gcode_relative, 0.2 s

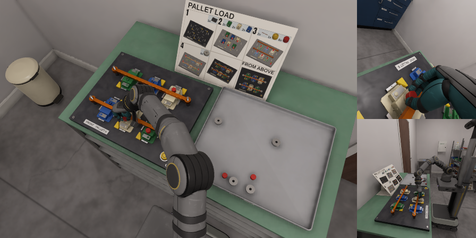R 391 443 76, -2 1 -100, -19 98 1, 11, tips 13 28 104, 21 50 105, 5 52 105. Base. Camera 162 25 869, 36 26 -90, 47 -88 -7

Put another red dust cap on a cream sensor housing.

G91 G1 X0.0 Y0.0 Z-5.7 A0.0 B0.0 C0.0 S0.0
